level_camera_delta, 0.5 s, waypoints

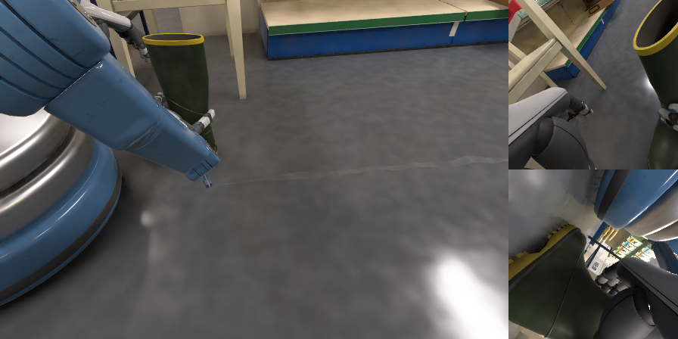R -226 446 772, 20 4 98, -98 0 20, 121, tips 22 -7 177, 31 136 178, 6 135 178, -17 140 173, -39 134 152. L -418 336 887, 0 100 0, -66 0 -75, 136, tips 21 15 175, 30 -148 177, 6 -149 178, -18 -150 173, -40 -147 146. Camera 613, -3 67 75, 100 5 0

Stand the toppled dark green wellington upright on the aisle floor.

R500501499500500502485t499534503i498482502m500491500r500495501l500500500 L500500500500500500500
